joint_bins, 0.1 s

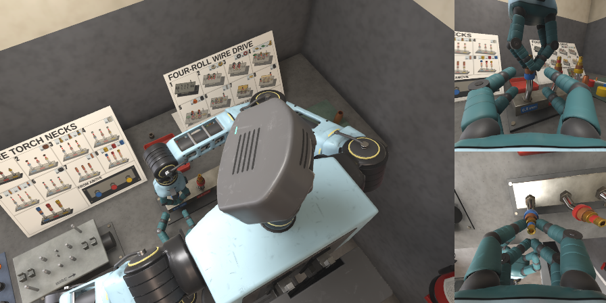R joints 73 -6 -89 88 -107 92 9, 337 129 147, 0 0 -100, -10 -100 0, 10, tips 18 -11 130, 19 15 131, -19 6 130, -19 -4 130. L joints 29 55 -121 112 -101 -91 -141, 290 152 120, 90 -38 22, -39 -92 0, 42, tips 19 29 131, 19 -30 132, -19 -29 131, -19 29 131. Torso joints 779. Base. Camera -88 165 1079, 45 -23 -86, -49 -87 -2

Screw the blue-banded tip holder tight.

127 126 129 125 127 129 149 0 128 128 128 128 128 128 128 128 128 128 128 128 128 128 128 128 128 128 128 96 128 128 128 128 128 128 128 128 128 128 128 128 128 128 128 128
